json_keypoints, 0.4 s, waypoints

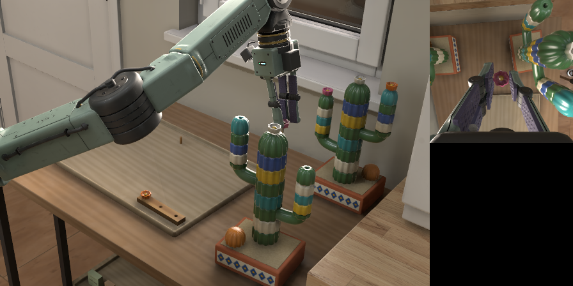R 720 -378 295, -2 -25 -97, -100 7 0, 23. Base. Camera -208 -955 860, 67 54 -50, 64 -77 3
{"arm": {"points": [722.2, -347.4, 410.8, 741.6, -379.1, 294.6, 698.5, -376.0, 294.7]}, "base": [0.0, 0.0, 0.000]}

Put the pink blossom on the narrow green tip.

{"arm": {"points": [660.8, -432.7, 455.4, 678.7, -464.7, 339.5, 639.9, -463.0, 339.5]}}
